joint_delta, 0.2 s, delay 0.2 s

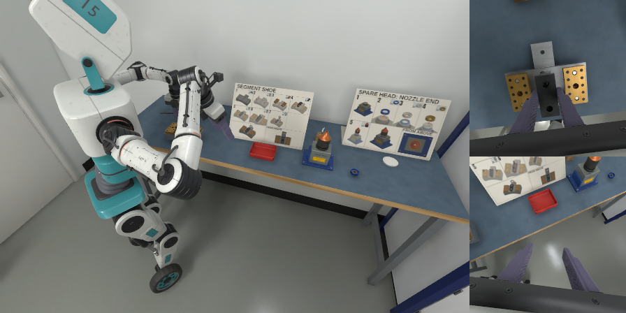R joints 138 80 -100 129 101 -97 50, 383 -329 286, 42 0 -91, 0 -100 0, 64. L joints 83 31 -80 112 87 -98 113, 397 98 97, 0 0 -100, 56 -83 0, 38. Torso joints 378. Base. Camera -8 -899 779, 45 59 -67, 79 -61 0

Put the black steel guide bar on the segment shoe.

R500501500501500500500500 L473503483502467522498463 B500500500
